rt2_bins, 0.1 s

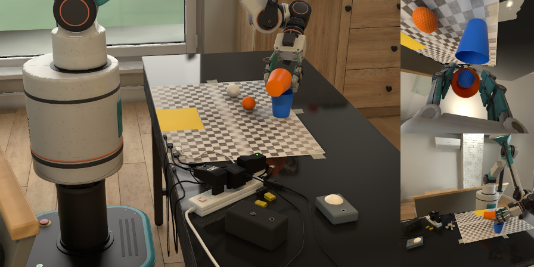R 597 -241 835, -39 -74 -55, 88 -48 3, 65. Camera 93 -1889 1445, 15 90 -41, 99 -16 0

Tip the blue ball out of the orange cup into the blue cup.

0 128 128 128 126 130 130 141
